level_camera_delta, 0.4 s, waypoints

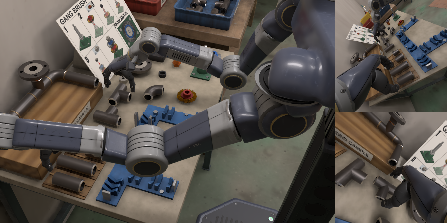R -154 821 983, 0 100 0, -95 0 32, 82, tips 15 -1 124, 23 95 126, 6 96 125, -10 40 66, -21 39 60. L -271 723 576, 0 100 0, -32 0 -95, 56, tips 15 -12 125, 23 -82 125, 6 -82 125, -10 -40 66, -22 -39 59. Base. Camera 880, 2 69 72, 100 -2 0

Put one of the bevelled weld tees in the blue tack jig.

R500534498500500500501t500500500i500500500m500500500r500501500l501500500 L500500500t500500500i500500500m500500500r500500500l500500500
